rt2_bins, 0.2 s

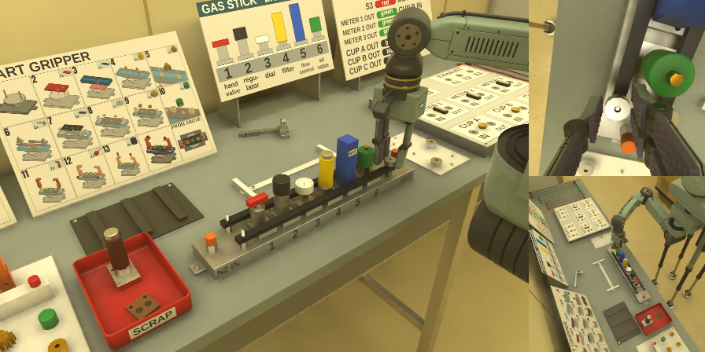R 564 -167 76, 0 0 -100, 97 24 0, 28. Base. Camera 96 460 526, 69 -47 -55, -58 -81 -4

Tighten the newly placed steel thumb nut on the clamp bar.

0 128 128 128 129 128 219 195 128 128 128
